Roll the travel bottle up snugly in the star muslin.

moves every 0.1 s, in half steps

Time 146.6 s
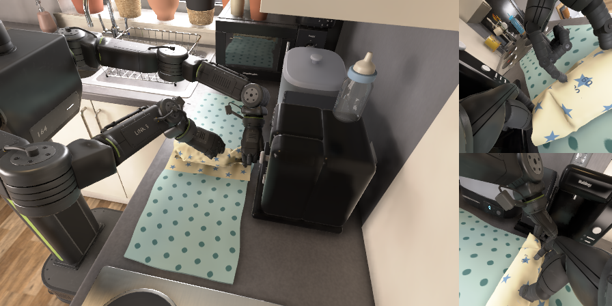C544 R489638398508592537598501478034t512507604i513571605m505537562r492534556l482533550e426584321 L515649394500600500508500600000t512467606i514457605m505462552r491464547l482465543e456598454

R500504510
R501504512
R501502514
R501502516
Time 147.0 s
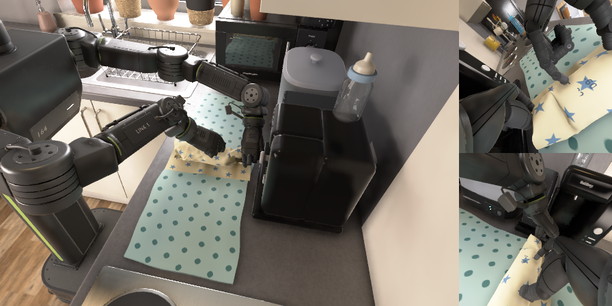C544 R489638399508592537598501478034t512507604i513571605m505537562r492534556l482533550e427584322 L515649394500600500508500600000t512467606i514457605m505462552r491464547l482465543e456598454

R499502516t501501501
R499502516
R499502516i499501500
R499504518t500501500i499500500
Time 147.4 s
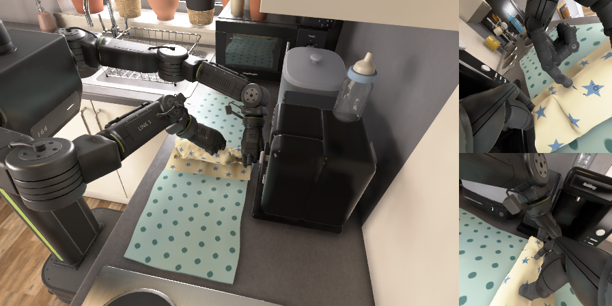C544 R489638401508592537598501478034t513508605i513572605m505537562r492534556l482533550e427584324 L515649394500600500508500600000t512467606i514457605m505462552r491464547l482465543e456598454

R501504520i499498500
R501504520t500506500i501491500m500500499r500500499l500500499
R501504522t500512499i501485499m500500497r500500497l500500498
R499504520t500513499i501486499l501500498 L496496502
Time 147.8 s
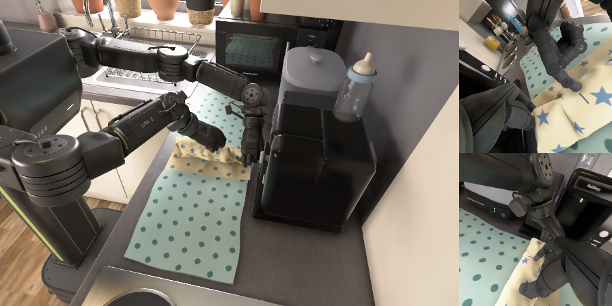C544 R490637404508592537597501478027t514512605i513565605m505537561r492534554l482533549e428584326 L515649394500600500508500600000t512467606i514457605m505462552r491464547l482465543e456598454

R501504520m500500497r500500498l501500498
R501504518t499505499i500495500m500500497r500500498l501500498 L496494502
R503504520r500500498l500500498 L496494502
R501504520m500500498r500500498l500500498 L496492502
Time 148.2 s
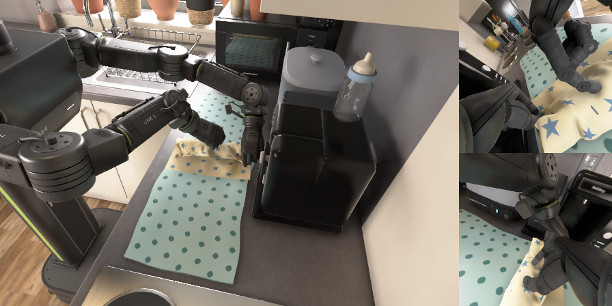C544 R490637407508592537597501478013t514521604i514556605m505537557r492534552l483533547e429585329 L515648394500600500508500600000t512467606i514457605m505462552r491464547l482465543e456598454

R499504520t499497501i499502501r500501499l500501499e507498520 L496492502
R499504518t499497501m500500502r500500501l500500501 L496492504
R499506518t499499501i499501501m500500503r500500502l500500502 L498492504
R501506516m500500504r500500503 L498494504
